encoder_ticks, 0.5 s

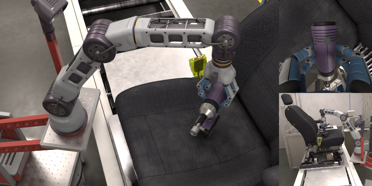R joints 5 25 55 -7 95 20, 883 -79 553, 8 -12 -99, 89 -43 12, 48, tips 18 -32 146, 18 32 147, -18 33 147, -18 -31 146. Torso joints 401. Base. Camera 714 -725 1390, -8 60 -80, 99 13 0
2103,2333,2676,1974,3125,2281,48,18,-32,146,18,32,147,-18,33,147,-18,-31,146,401,0,0,2048

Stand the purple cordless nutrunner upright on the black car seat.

2098,2340,2687,1958,3123,2289,33,18,-5,136,18,-12,127,-18,-11,127,-18,14,124,401,0,0,2048
